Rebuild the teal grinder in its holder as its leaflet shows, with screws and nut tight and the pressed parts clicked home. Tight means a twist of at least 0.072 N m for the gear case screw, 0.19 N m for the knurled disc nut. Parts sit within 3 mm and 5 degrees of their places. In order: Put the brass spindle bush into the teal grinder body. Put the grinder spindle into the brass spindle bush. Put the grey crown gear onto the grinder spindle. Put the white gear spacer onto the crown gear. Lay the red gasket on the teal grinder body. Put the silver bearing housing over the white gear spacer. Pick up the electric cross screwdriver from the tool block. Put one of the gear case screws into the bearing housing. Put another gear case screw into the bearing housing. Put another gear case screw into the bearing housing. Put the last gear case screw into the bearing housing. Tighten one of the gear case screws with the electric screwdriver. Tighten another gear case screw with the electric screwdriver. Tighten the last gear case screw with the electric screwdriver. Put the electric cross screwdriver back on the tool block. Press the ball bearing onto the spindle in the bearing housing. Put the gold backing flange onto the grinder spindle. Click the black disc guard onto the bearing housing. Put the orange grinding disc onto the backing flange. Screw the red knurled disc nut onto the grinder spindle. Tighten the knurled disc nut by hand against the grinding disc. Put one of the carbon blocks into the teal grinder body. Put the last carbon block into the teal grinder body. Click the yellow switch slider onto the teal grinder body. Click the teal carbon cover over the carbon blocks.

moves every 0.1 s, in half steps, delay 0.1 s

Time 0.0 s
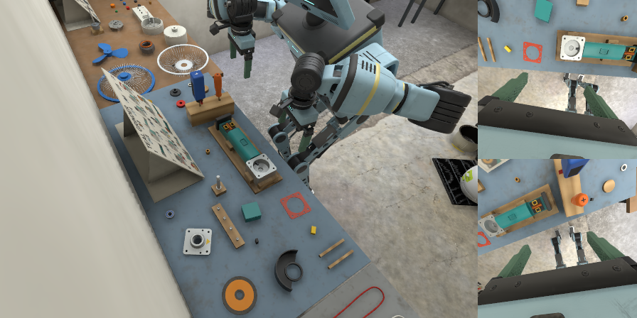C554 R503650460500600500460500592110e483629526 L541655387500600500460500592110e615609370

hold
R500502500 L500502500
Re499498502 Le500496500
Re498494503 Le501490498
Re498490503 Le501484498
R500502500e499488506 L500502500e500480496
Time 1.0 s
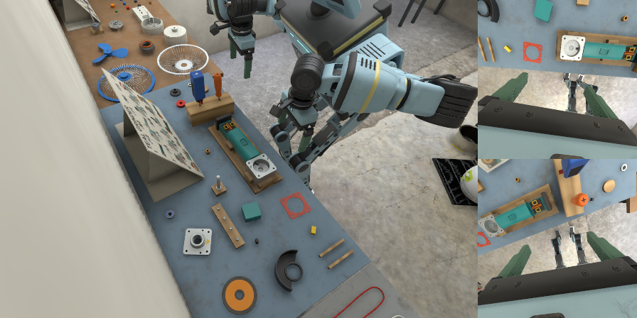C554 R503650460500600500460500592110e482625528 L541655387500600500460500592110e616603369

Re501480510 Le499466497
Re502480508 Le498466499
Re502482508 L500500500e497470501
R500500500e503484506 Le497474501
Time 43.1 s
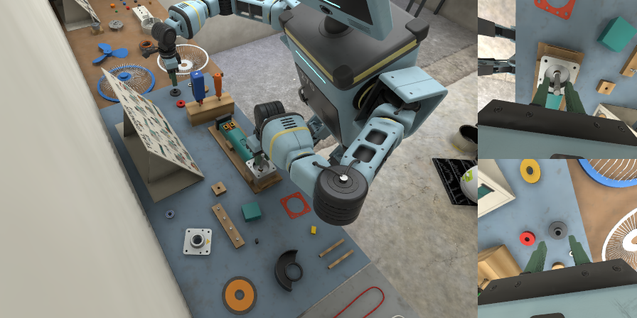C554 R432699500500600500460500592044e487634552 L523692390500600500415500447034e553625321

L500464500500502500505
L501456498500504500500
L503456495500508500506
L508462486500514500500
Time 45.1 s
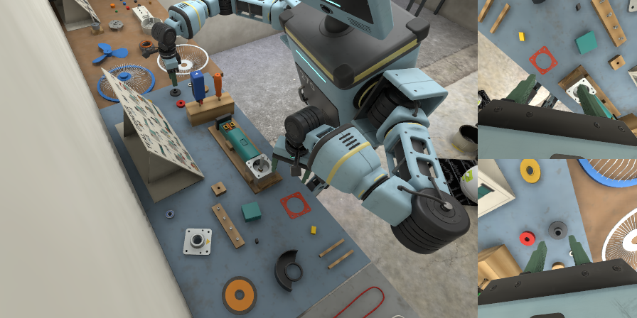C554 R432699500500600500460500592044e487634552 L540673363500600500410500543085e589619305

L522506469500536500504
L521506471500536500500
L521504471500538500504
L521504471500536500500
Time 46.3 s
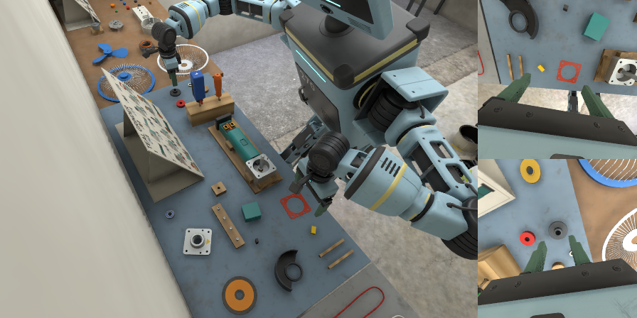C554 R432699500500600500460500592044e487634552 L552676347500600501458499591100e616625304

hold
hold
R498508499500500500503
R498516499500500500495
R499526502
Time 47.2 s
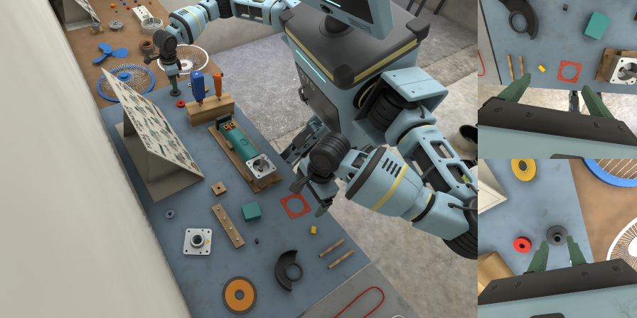C554 R431708500500600501460499592036e487637551 L552677346500600501460499592100e617625304

R500528500
R501516498
R499510497
hold
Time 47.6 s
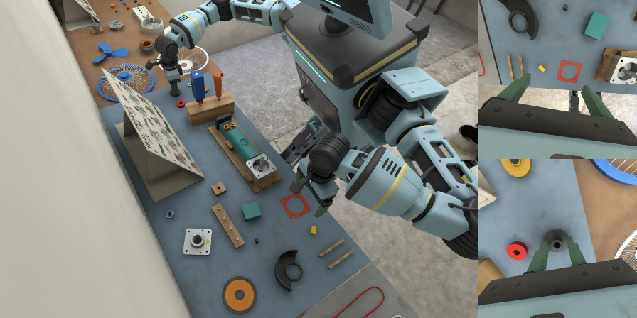C554 R431713500500600501460499592036e487639550 L552677346500600501460499592100e617625304

hold
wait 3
R501500503
hold
hold
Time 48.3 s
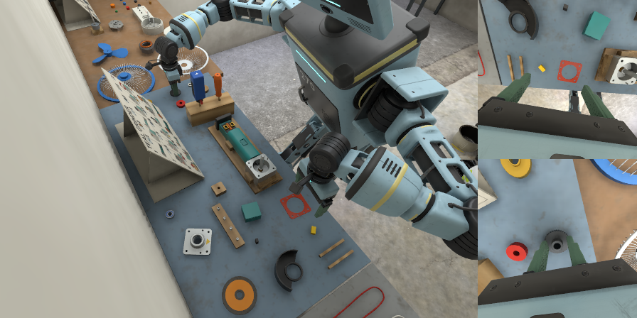C554 R431713501500600501460499592036e486639550 L552677346500600501460499592100e617625304

hold
R500500500500500500464
hold
hold
hold
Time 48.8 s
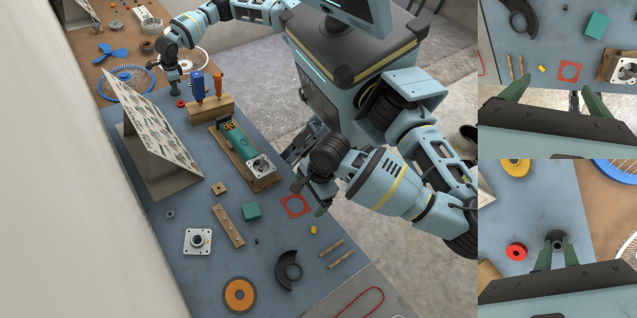C554 R431713501500600501460499592021e487639550 L552677346500600501460499592100e617625304

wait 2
R500490500
R500480500
R499462497
R501446498
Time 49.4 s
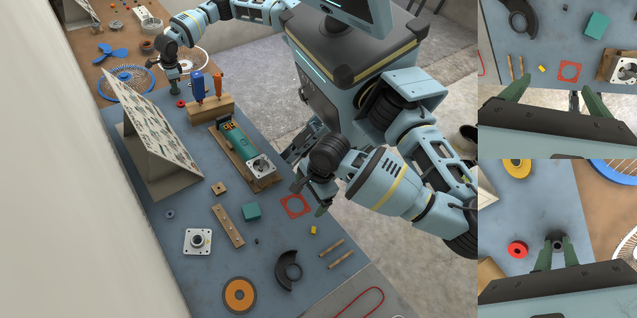C554 R431711501500600501460499592021e487639551 L552677346500600501460499592100e617625304

R504428497e505470512
R506414497498500499500
R513406493
R517404491
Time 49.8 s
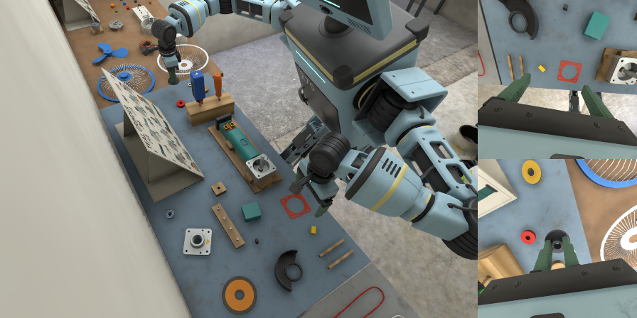C554 R432694500500600500460500592021e488633553 L552677346500600501460499592100e617626304

R518402489
R516404488
R515402485e497466496
R517404482
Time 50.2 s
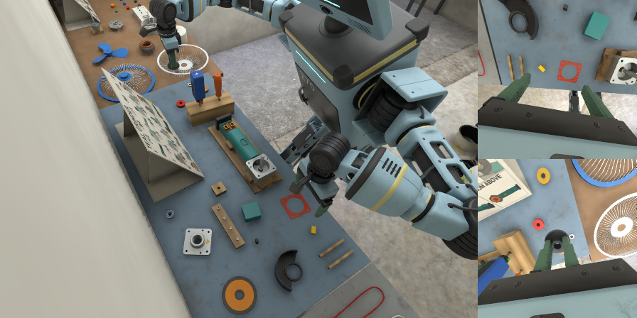C554 R436673498500600500460500592021e488628554 L552677346500600501460499592100e617626304

R523412479
R530424475
R537442466
R544458454
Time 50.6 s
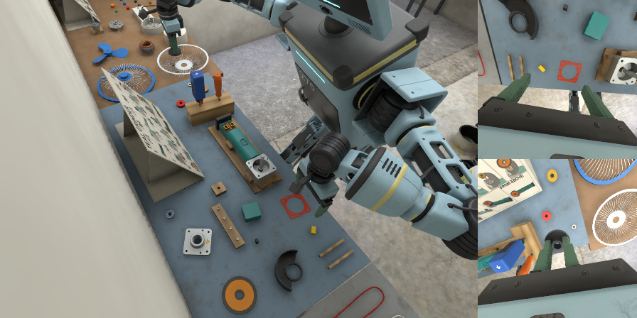C554 R441655493500600500460500592021e487622552 L552677346500600501460499592100e617626304

R553474438e487484479
R558484429500498500500 Le500492500
R563494425
R565496424
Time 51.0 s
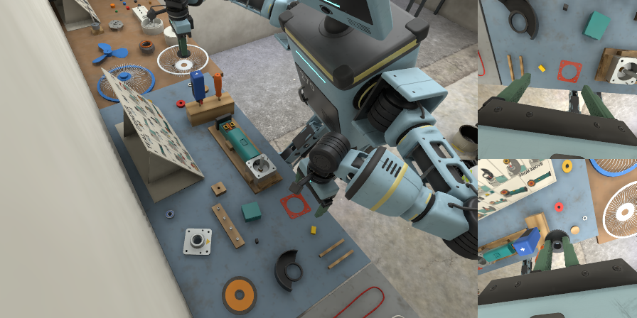C554 R453650479499600500460500592021e484618547 L552676346500600501460499592100e617625304

R567500425
R565496424
R564500426
R566504427
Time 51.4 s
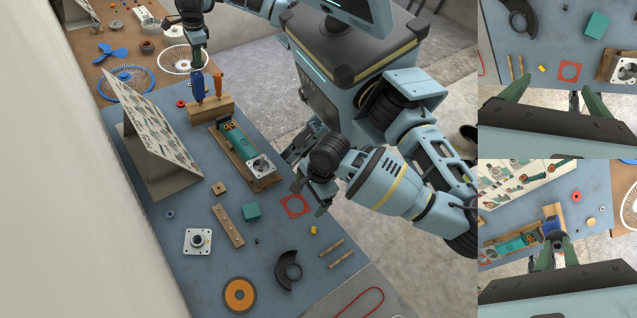C554 R467650463500600500460500592021e479616538 L552677346500600501460499592100e617625304

R565508429e480486441
R567510430
R567508430
R563510428
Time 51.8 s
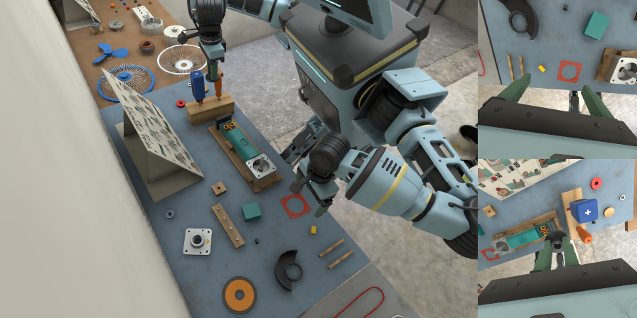C554 R481652448500600500460500592021e475614524 L552677346500600501460499592100e617625304

R563512425
R560516426
R555520426e498492418
R554526425
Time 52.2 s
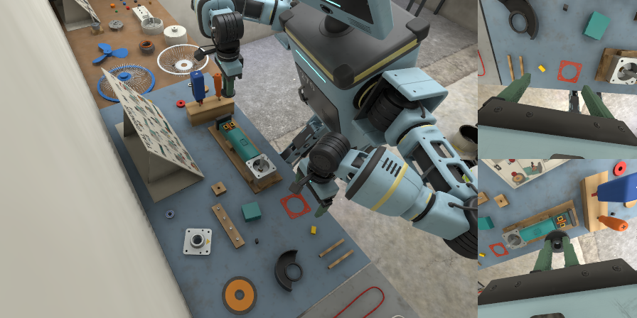C554 R495655431500600500460500592021e472613506 L552677346500600501460499592100e617625304

R553528426
R554532427
R554534425
R554534425
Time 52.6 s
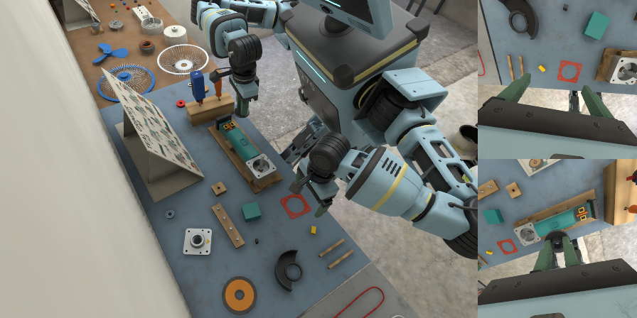C554 R507662415500600500460500592021e473613487 L552677346500600501460499592100e617625304

R553534426
R550536427e529512420
R545536436
R538536448
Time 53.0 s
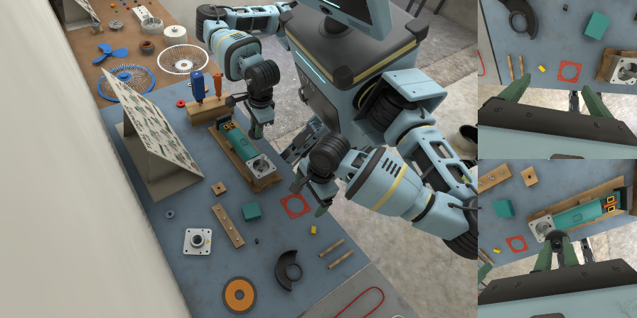C554 R518670399500600501460500592021e479616468 L552677346500600501460499592100e617625304

R527534460
R517538473
R509534484 L500500500
R503528495
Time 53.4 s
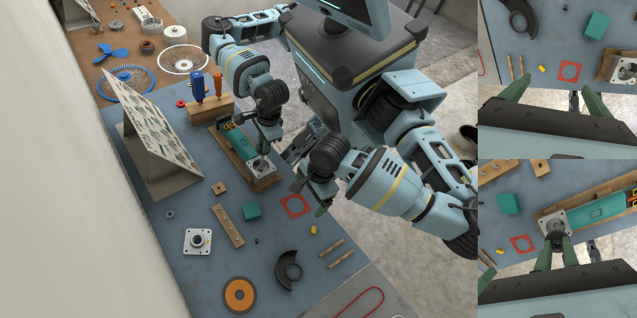C554 R523678392500600500460500592021e483621458 L552677346500600501460499592100e617626304

R500520500
R500510500
R500504500
hold
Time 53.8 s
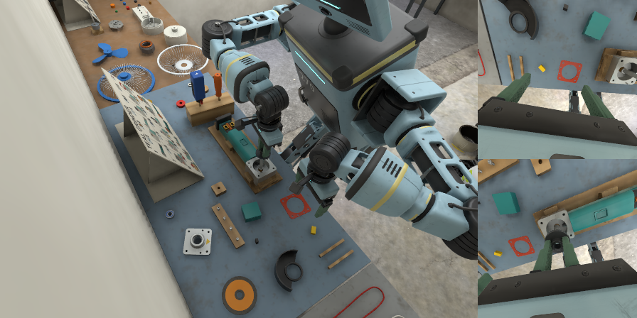C554 R523681391500600500460500592021e484623457 L552677346500600501460499592100e617626304

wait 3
R502500501
R503504499
R503508499
R501510498
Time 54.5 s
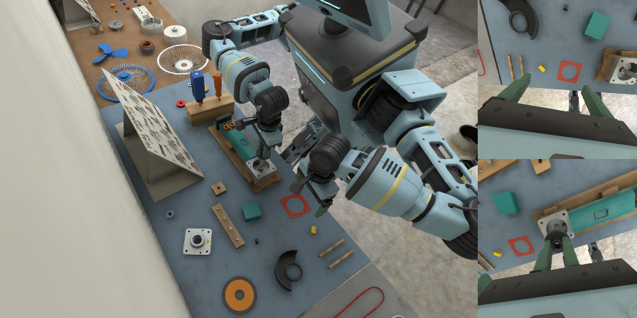C554 R523682391500600500460500592021e484624457 L552677346500600501460499592100e617626304

R501510498
R501510498
R500512500
R502514501
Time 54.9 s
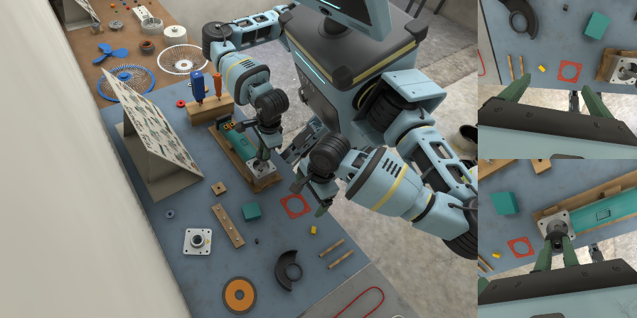C554 R523684391499600500460500592021e484625457 L552677346500600501460499592100e617626304

R502512501
R502510501e503498499
R503512499
R501510498
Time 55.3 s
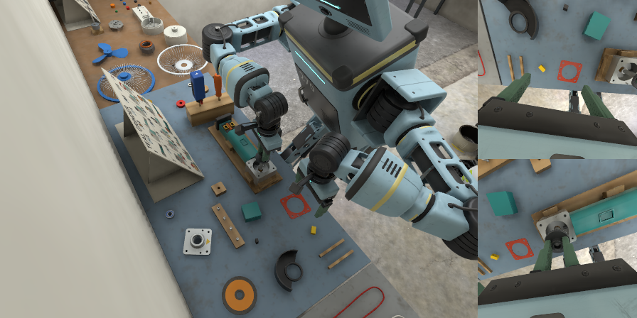C554 R523687391500600500460500592021e484626457 L552677346500600501460499592100e617625304

R502512501
R502508501
R502510501
R502510501
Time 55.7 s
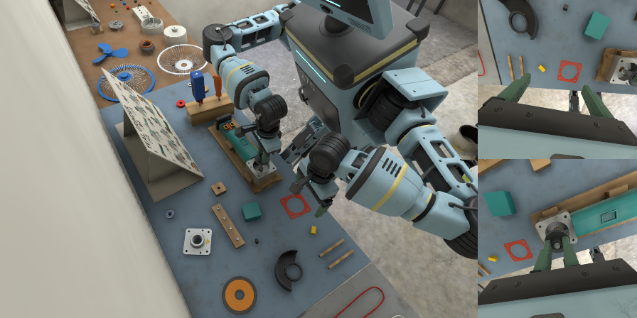C554 R523689391500600500460500592021e484627457 L552677346500600501460499592100e617625304

R502512501
R502512501
R502512501
R503512499
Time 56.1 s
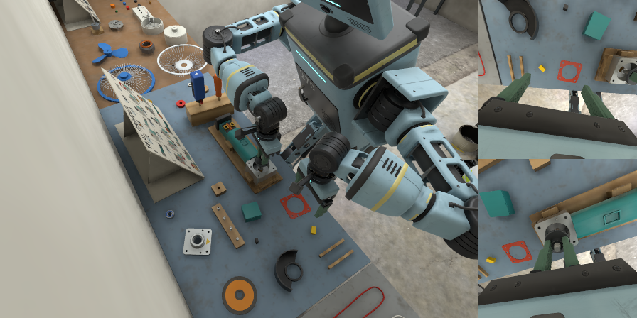C554 R523692391500600500460500592021e484628457 L552677346500600501460499592100e617625304

R503512499
R503510499
R502508501
R502510501
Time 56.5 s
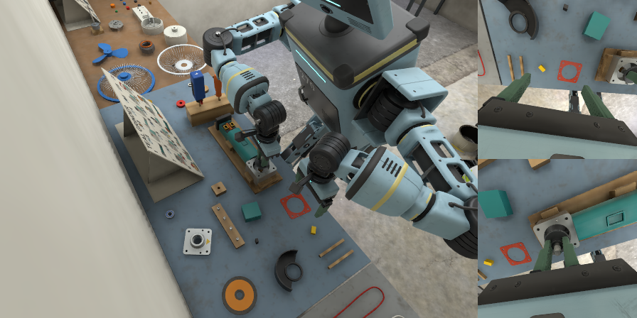C554 R523694391500600500460500592021e484630457 L552677346500600501460499592100e617625304

R503510499
R503510499
R503512499
R502512501
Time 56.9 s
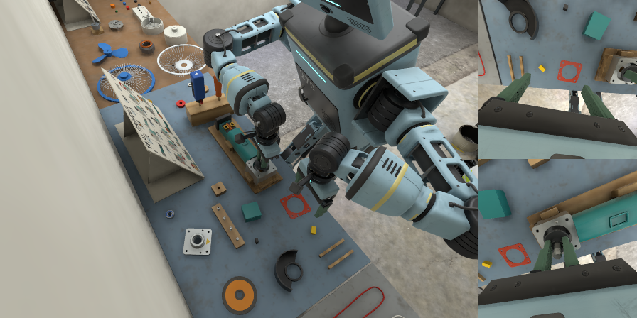C554 R523696391500600500460500592021e485631457 L552677346500600501460499592100e617625304

R502510501
R502510501
R502512501
R502512501
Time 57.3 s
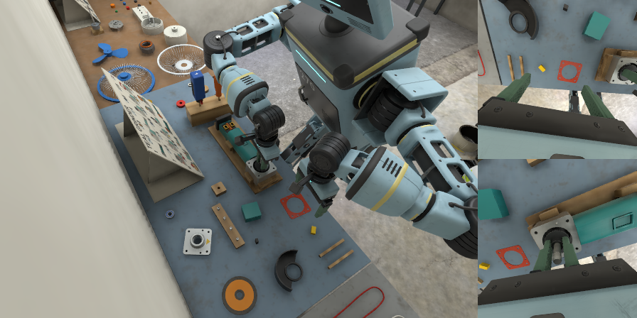C554 R523699391500600500460500592021e485632457 L552677346500600501460499592100e617625304

R502510501
R502508501
R502506501
hold
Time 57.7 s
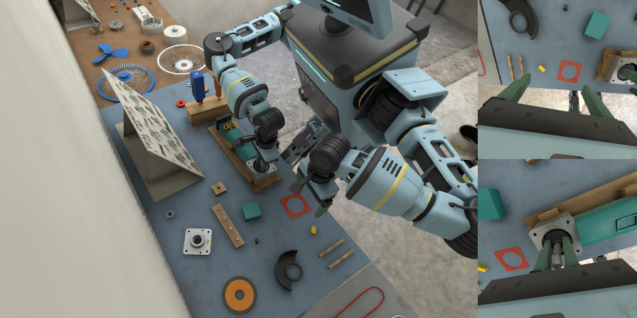C554 R523701391500600500460500592021e485634457 L552677346500600501460499592100e617625304

hold
R502510501
R502514501
R502518501
R502522501
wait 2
R502522501
hold
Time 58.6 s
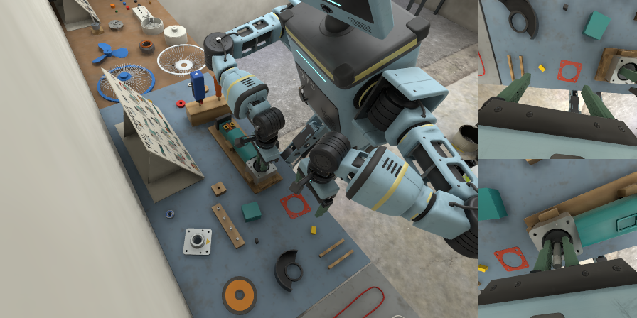C554 R523701391500600500460500591021e485634456 L552677346500600501460499592100e617625304

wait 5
R502518501
R502514501
R502510501
R503508499
R501506498500502500514
R501506498500500500507
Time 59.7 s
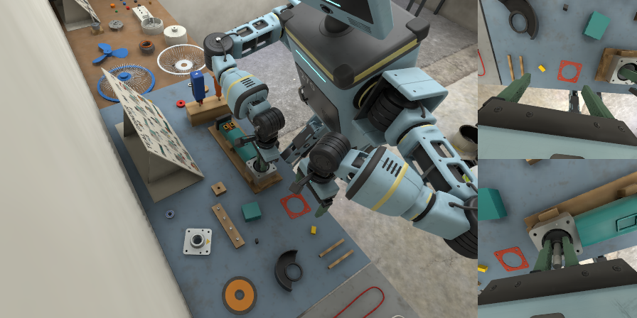C554 R523701391500600500460500592022e485634456 L552677346500600501460499592100e617625304

hold
R500506500
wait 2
R500498500
R500490500
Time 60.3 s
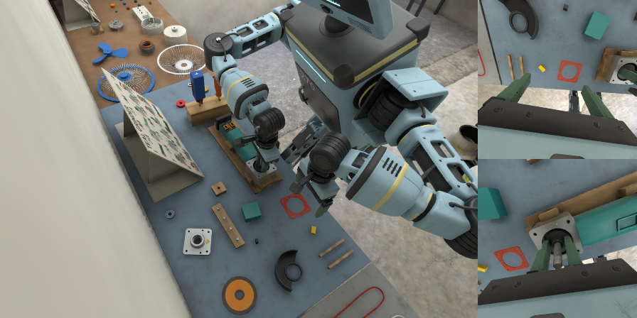C554 R524701391500600500460500591028e485634456 L552676346500600501460499592100e617625304

R499472502
R499456502500502500500
R497438501
R496430503
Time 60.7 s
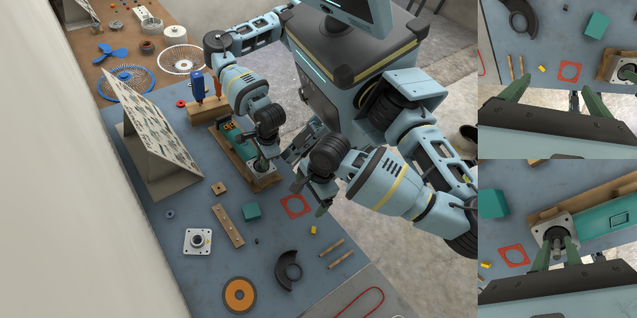C554 R524695391500600500460500592028e484631457 L552676346500600501460499592100e617625304

R492430514
R484432528501500498504e483458530
R475438545
R465444558
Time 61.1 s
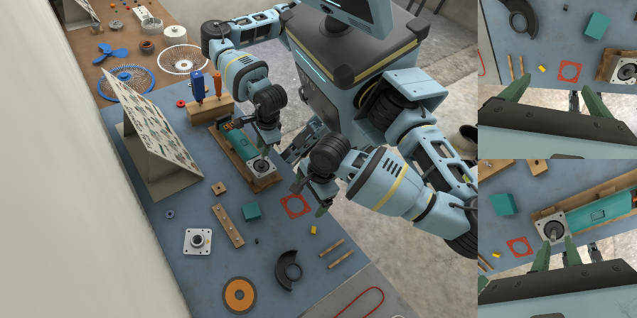C554 R522680394500600500460500592032e482623460 L552677346500600501460499592100e617625304

R459452569
R458456575
R454456578
R452454577502500501504
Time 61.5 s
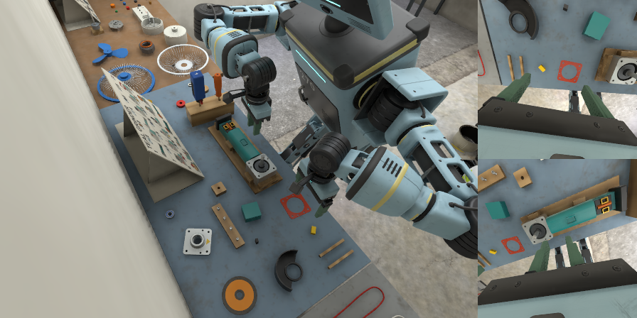C554 R514669408500600500460501592032e476618476 L552677346500600501460499592100e617625304

R451452576
R452456574e491478586
R453462575
R455472576
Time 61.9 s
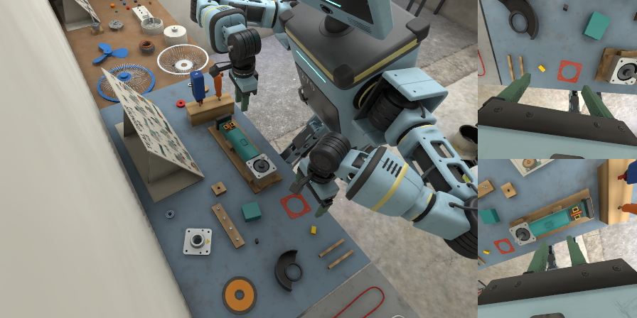C554 R503659425500600500460500592036e472613495 L552677346500600501460499592100e617625304

R452482578
R449490579500500500503
R448494581
R449496584501500498495
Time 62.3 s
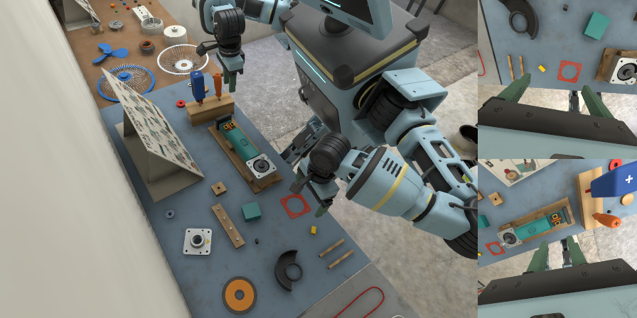C554 R493654441500600499460500592039e473614515 L552677346500600501460499592100e617625304

R449496584e525506590
R449496584
R446498584
R442500582
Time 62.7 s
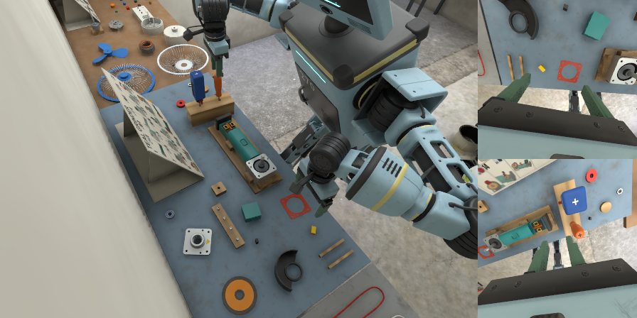C554 R483653457501600500460501592034e478616535 L552677346500600501460499592100e617625304

R443502581
R443506581
R446510580
R447512583
